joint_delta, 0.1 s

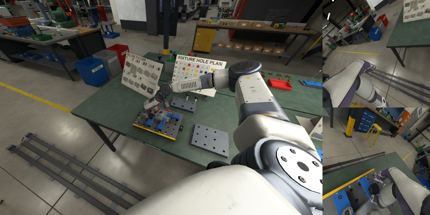R joints 91 51 -114 96 111 -34 -36, 543 -186 956, -1 -1 -100, 40 92 -1, 27, tips 15 25 124, 24 68 125, 6 68 125, -10 42 56, -22 42 51. L joints -8 75 45 119 80 -95 18, 412 463 1217, 0 0 -100, -100 0 0, 96, tips 15 12 123, 21 -106 124, 4 -106 125, -13 -107 122, -28 -104 102. Torso joints 784. Base. Head -28 47. Camera 120 -38 1496, 61 -32 -73, -47 -88 0

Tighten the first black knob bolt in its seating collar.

R574490389558321603808485t504522493i498491498m500490497r500502499l501499500 L498496499501496501498500 T502 B500500500
